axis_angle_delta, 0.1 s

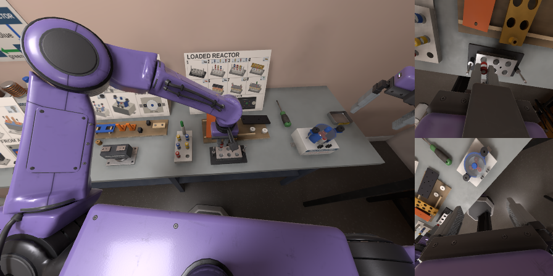R 424 -452 311, 0 0 -100, -50 -87 0, 94. L 417 -29 97, 0 0 -100, 15 -99 0, 16. Base. Head 5 59. Camera 118 6 621, 52 5 -85, 9 -100 0

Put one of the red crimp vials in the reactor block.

right position: 0.0 0.0 0.0
left position: -0.1 0.1 -1.3; rotation: -0.70 -0.46 0.54 0.1; gripper: 1.2
base: 0.0 0.0 0.0
